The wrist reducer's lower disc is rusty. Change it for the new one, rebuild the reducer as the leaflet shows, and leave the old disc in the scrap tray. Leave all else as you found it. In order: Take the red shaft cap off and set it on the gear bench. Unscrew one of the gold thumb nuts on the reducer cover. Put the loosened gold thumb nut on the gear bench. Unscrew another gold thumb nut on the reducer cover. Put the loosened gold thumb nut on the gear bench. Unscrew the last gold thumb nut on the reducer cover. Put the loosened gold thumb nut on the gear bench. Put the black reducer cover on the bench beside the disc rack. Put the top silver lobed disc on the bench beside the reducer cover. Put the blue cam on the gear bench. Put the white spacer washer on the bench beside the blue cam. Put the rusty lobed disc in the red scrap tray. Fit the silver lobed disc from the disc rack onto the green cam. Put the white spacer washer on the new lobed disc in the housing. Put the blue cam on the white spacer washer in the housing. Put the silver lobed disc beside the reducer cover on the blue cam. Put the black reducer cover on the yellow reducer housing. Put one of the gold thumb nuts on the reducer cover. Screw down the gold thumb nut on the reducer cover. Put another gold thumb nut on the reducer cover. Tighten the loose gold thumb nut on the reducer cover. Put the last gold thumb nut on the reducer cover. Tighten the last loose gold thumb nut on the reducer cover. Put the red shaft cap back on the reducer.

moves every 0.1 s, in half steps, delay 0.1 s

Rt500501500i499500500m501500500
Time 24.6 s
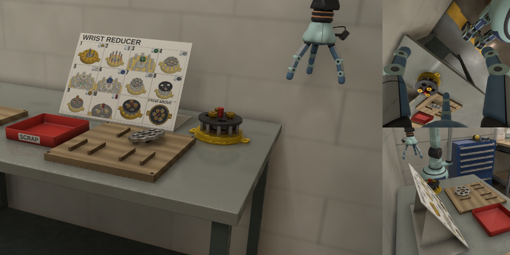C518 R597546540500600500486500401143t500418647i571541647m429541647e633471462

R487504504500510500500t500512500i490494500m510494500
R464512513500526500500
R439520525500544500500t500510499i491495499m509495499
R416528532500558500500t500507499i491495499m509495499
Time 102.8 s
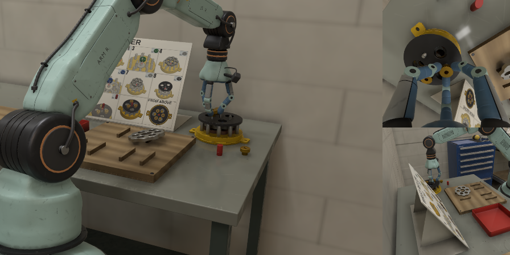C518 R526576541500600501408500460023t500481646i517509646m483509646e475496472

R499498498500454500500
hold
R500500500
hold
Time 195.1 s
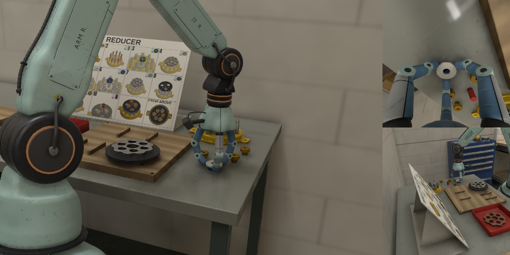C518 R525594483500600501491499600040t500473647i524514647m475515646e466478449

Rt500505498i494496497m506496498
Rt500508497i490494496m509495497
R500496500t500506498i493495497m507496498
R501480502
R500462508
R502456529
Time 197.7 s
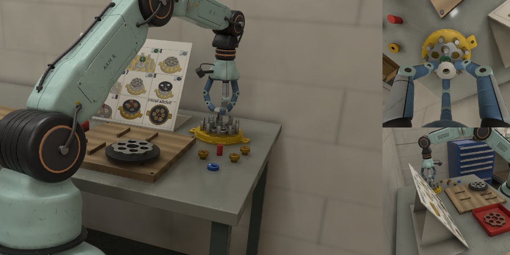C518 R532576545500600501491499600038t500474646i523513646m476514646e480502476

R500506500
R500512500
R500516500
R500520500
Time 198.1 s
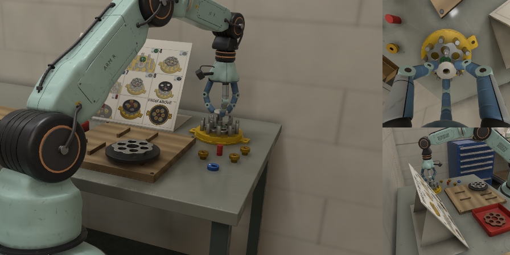C518 R532578545500600501491499600038t500474646i523513646m476514646e480503476

R500520500
R500520500
R500516500
R500512500
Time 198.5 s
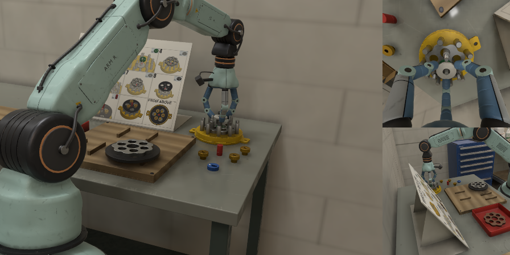C518 R532582545500600501491499600038t500474646i523513646m476514646e480503477

hold
R500502500
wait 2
R500502500
R500504500
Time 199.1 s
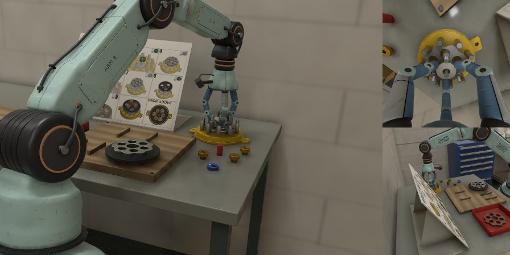C518 R532583545500600501491499600038t500474646i523513646m476514646e480504477

R500508500
R500510500
R500512500
R500510500
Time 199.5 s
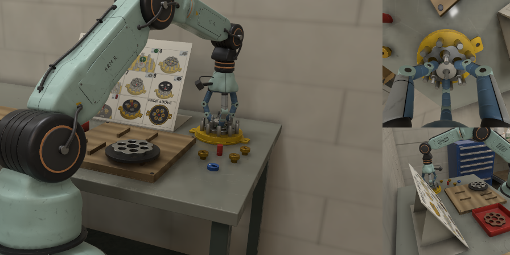C518 R532585545500600501491499600038t500474646i523513646m476514646e480504478

R500510500
R500510500
R500512500
R500512500
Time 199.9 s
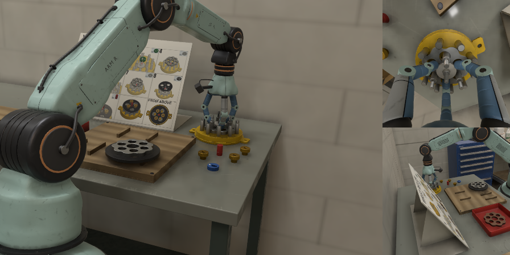C518 R532588545500600501491499600038t500474646i523513646m476514646e481505478

R500508500
hold
Rt500507498i492494497m508496498
R500500500t500508498i490493496m510495497
hold
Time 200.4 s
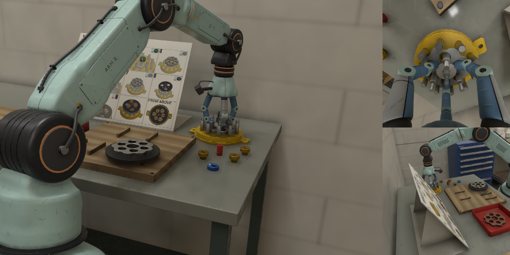C518 R532588545500600501491499600038t500474646i523513646m476514646e481505478

Rt500508497
Ri490494496m509495497
hold
hold
Rt500506498i492495497m507496497
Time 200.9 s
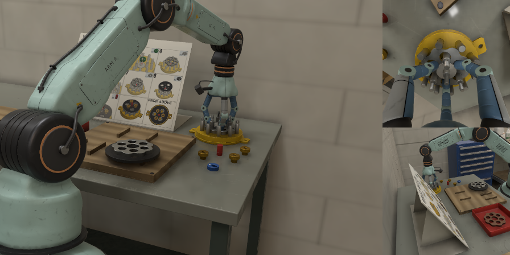C518 R532588545500600501491499600038t500474646i523513646m476514646e481505478

Rt500503499i496498499m503498499
Rt500499500i501500500m499500500
Rt500498500i502501500m498501500
Rt500497500i502501500m498501500
Rt500498500
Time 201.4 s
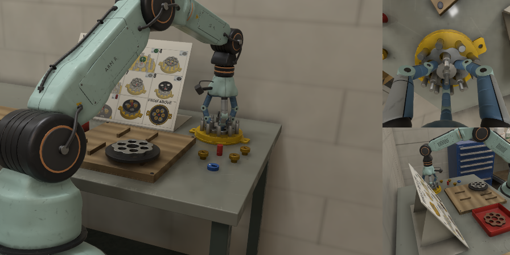C518 R532588545500600501491499600041t500472646i524514646m475515646e481505478

Rt500499500
Ri502501500
hold
hold
R500476500i503501500m501500500
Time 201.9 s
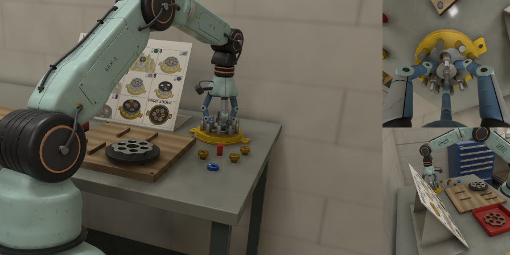C518 R533588545500600501491499600043t500471646i525514646m474515646e481505478

R500448500
R499428498
R498428494t500499500i500501500m499500500
R498448480t500503499i496499499m504498499
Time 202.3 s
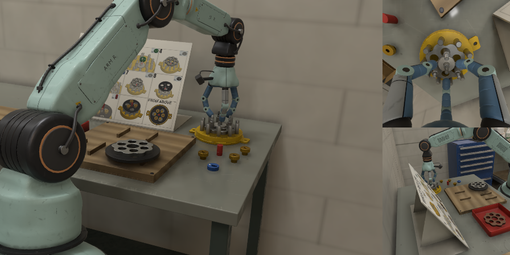C518 R532575544500600501491499600044t500471646i527515646m474515646e479501476

R496474459t500501501i497499501m501499501
R493502431t500502500i498499500m503498500
R491520409t500500501i499500501m500500501
R489528395
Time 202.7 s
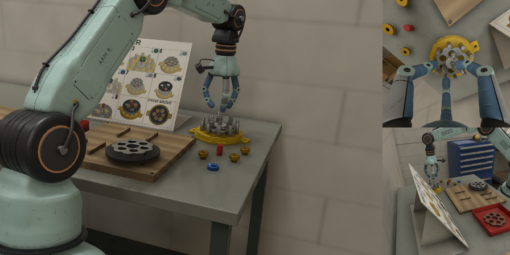C518 R531573533500600501491499600040t500472646i524514646m476514646e475491467

R488530393
R488530393
R488530393
R486530393
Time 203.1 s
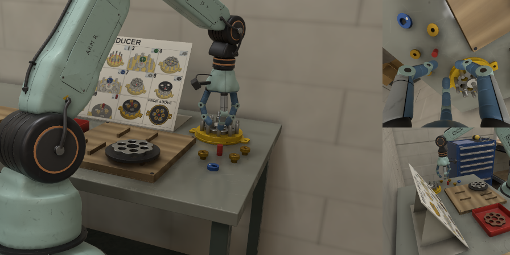C518 R528580507500600501491499600040t500472647i524514647m476514647e468482455

R487530395
R490526407
R494524425
R495520449
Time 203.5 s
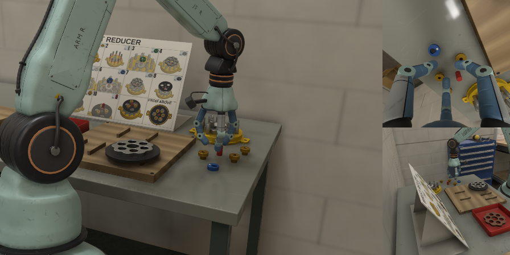C518 R526586488500600501491499600040t500472647i524514647m476514647e464477448

R496514472
R498508488
R499502498498500501500
hold
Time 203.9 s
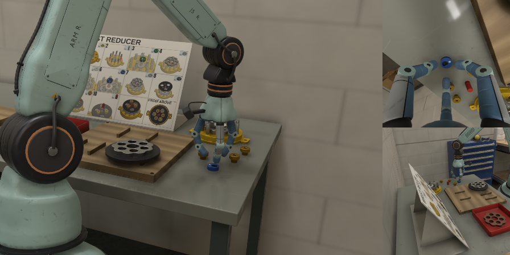C518 R525588483500600501491499600040t500472647i524514647m476514647e463477447

hold
R500516500
R498532499
R498534499
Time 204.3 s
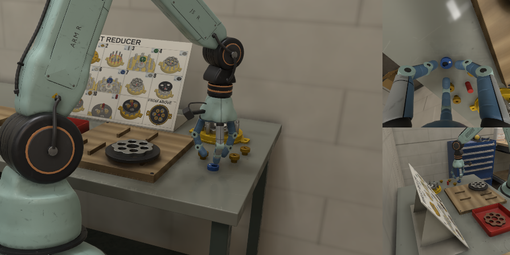C518 R525591483500600500491500600040t500472647i524514647m476514647e465477448

R498528501t500506500i496497500m505497500
R500518500
Rt500506500i496497500m505497500
R499504498t500506500i495497500m505497500
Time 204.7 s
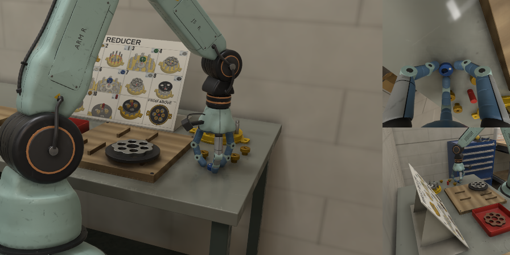C518 R525595483500600500491500600032t500477647i521512647m479512647e466478449

Rm505497500
Rt500502499i498499499m502499499
Rt500505497i494496496m506496496
R500502500t500508496i490494495m510494495
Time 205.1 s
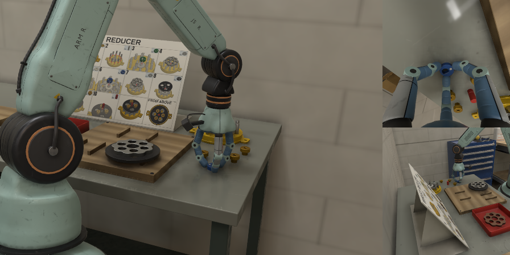C518 R525596483500600500491500600027t500480647i519511646m481511647e466478449

R501484502t500509496i489494495m511494495
R500462506
R503454522
R505456544
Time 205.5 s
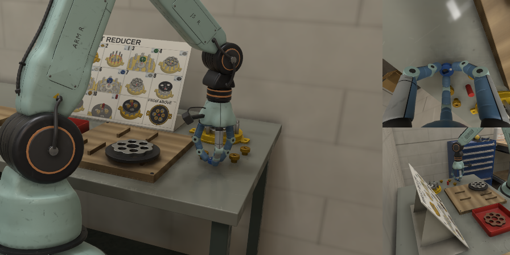C518 R525589485500600500491500600026t500480646i518511646m482511646e464477448

R509464570
R508470587
R509472596
R512472599
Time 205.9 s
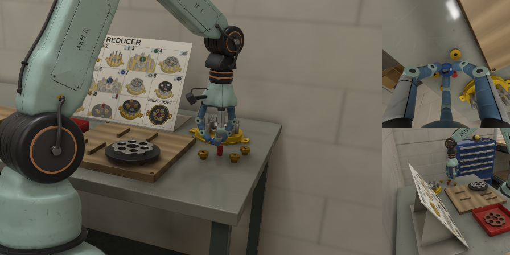C518 R527581505500600500491500600026t500480646i518511646m482511646e467480454

R512472599
R511472597
R510472595
R510472595
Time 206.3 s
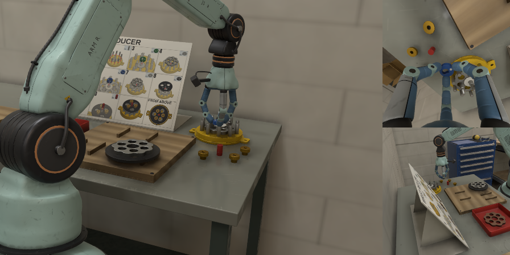C518 R529575524500600500491500600026t500480646i518511646m482511646e473488464

R509474591
R509476583
R506486567
R504498547
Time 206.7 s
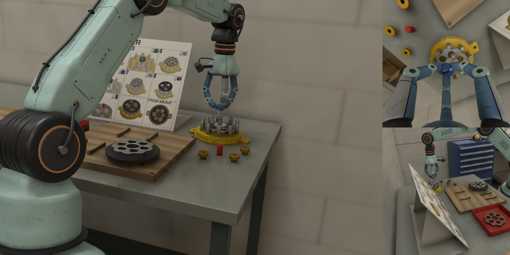C518 R531570541500600500491500600026t500480646i518511646m482511646e478499474

R504510526
R502518512
R501514504
hold
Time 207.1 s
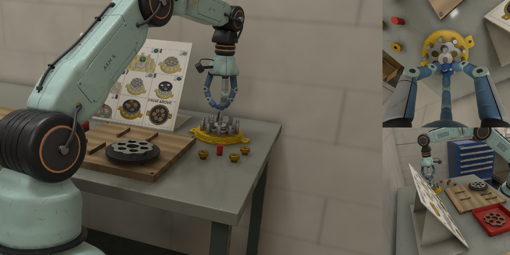C518 R532573545500600500491500600026t500480646i518511646m482511646e480502476

hold
hold
R499506498
R501512498
R501518498
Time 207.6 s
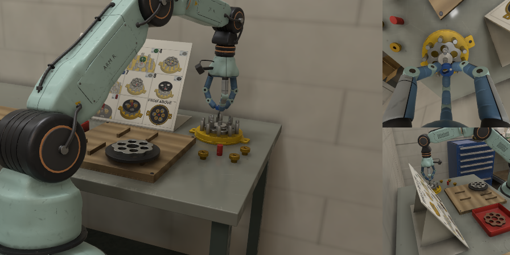C518 R532574545500600500491500600026t500480646i518511646m482511646e480502476

R500522500
R498524501
R500524500
R500518500
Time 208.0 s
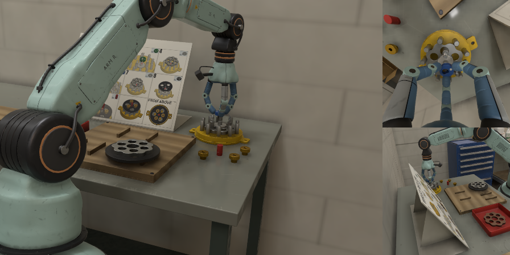C518 R532579545500600500491500600026t500480646i518511646m482511646e480503477

R500512500
R500506500
hold
hold
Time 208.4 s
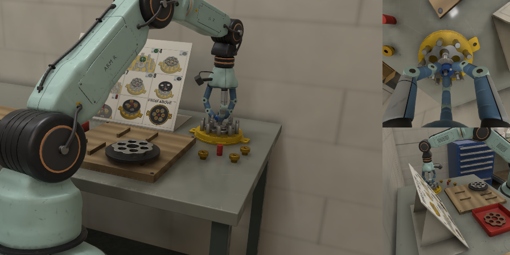C518 R532581545500600500491500600026t500480646i518511646m482511646e480503477

R500500500
R500502500
R500506500
R500510500501498498500
R500510500
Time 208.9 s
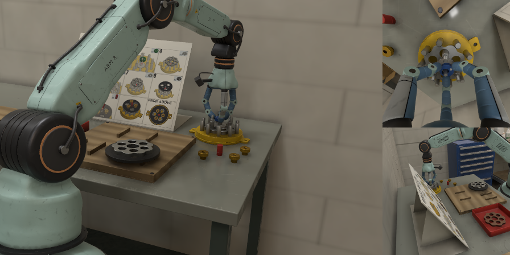C518 R532583545501600501490499599026t500480646i518511646m482511646e480503477

R500508500500500500500
R500510500
R500510500i490493495
R500510500
